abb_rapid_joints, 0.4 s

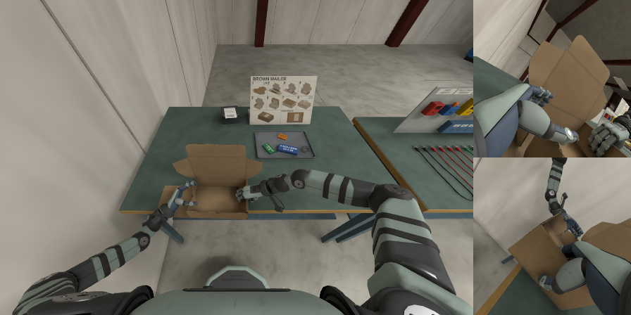R joints 72 42 79 99 27 -11 -127, 432 -39 893, 6 21 -97, 1 98 21, 27, tips 13 23 103, 17 63 105, 3 63 104, -10 65 102. L joints 8 53 124 88 -31 -41 -47, 441 178 947, 13 -99 5, -96 -14 -26, 74, tips 17 3 105, 18 -84 105, 3 -83 105, -10 -84 102. Torso joints 828. Base. Head 0 50. Camera 128 0 1557, 64 0 -77, 0 -100 0
T_ROB_R: MoveAbsJ [72.1,41.6,78.9,98.8,27.1,-10.5,-127.4], vmax, fine, tool0;
T_ROB_R: g_MoveTo 27.3;
T_ROB_R: Set_thumb [13.2,23.3,103.3];
T_ROB_R: Set_index [17.5,63.3,105.0];
T_ROB_R: Set_middle [3.5,63.2,104.5];
T_ROB_R: Set_ring [-10.4,65.0,102.0];
T_ROB_L: MoveAbsJ [8.4,53.1,123.6,87.5,-30.9,-40.7,-47.0], vmax, fine, tool0;
T_ROB_L: g_MoveTo 74.1;
T_ROB_L: Set_thumb [16.9,3.2,104.6];
T_ROB_L: Set_index [17.6,-83.7,105.5];
T_ROB_L: Set_middle [3.2,-83.4,105.1];
T_ROB_L: Set_ring [-10.5,-83.7,102.2];
Set_torso [828.2];
Set_base [0.0,0.0,0.0];
Set_head [0.1,50.0];

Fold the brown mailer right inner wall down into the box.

T_ROB_R: MoveAbsJ [72.1,41.7,78.6,97.6,27.4,-12.1,-127.5], vmax, fine, tool0;
T_ROB_R: g_MoveTo 7.3;
T_ROB_R: Set_thumb [14.0,32.4,100.9];
T_ROB_R: Set_index [17.7,54.0,103.7];
T_ROB_R: Set_middle [3.5,57.7,104.5];
T_ROB_R: Set_ring [-10.4,63.0,102.0];
T_ROB_L: MoveAbsJ [8.1,52.0,123.6,85.8,-30.9,-41.7,-46.6], vmax, fine, tool0;
T_ROB_L: g_MoveTo 79.8;
T_ROB_L: Set_thumb [8.0,8.8,102.6];
T_ROB_L: Set_index [17.5,-83.6,105.5];
T_ROB_L: Set_middle [3.2,-83.6,105.1];
T_ROB_L: Set_ring [-13.6,-83.4,102.4];
Set_base [0.0,-0.1,0.0];
Set_head [0.0,49.9];
